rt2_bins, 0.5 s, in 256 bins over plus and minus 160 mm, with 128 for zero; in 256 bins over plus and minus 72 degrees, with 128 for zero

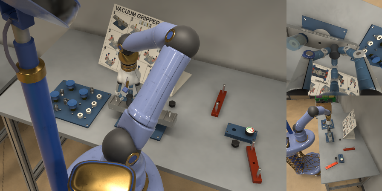R 456 40 137, 0 -1 -100, 49 87 -1, 22, tips 0 -18 146, 17 9 146, -17 10 145. Base. Camera -602 -137 1145, 73 9 -68, 13 -99 1

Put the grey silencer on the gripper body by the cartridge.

0 128 128 128 128 128 32 241 128 128 128 128 128 128 128 128 128 128 128 128
